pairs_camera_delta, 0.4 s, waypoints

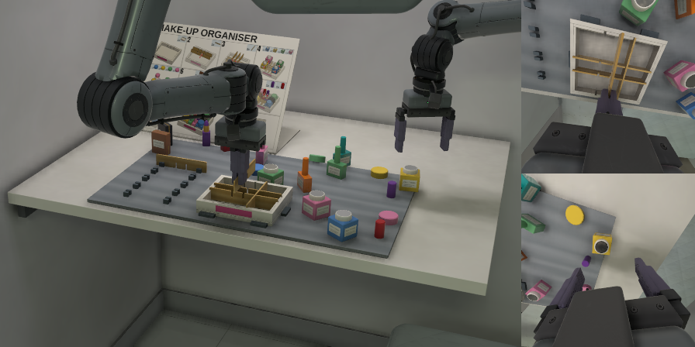R 357 -64 1771, -3 92 40, 99 -3 14, 94. L -44 8 1665, -3 92 40, 95 15 -28, 2. Base. Camera 767, 3 -92 -40

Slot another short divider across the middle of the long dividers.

R: position x=+0 y=+0 z=+0 | L: position x=+0 y=+15 z=+6 rotation rx=+0.1 ry=+0.3 rz=+0.3 grip=-2 | base forward=+0 left=+0 turn_left=+0.0
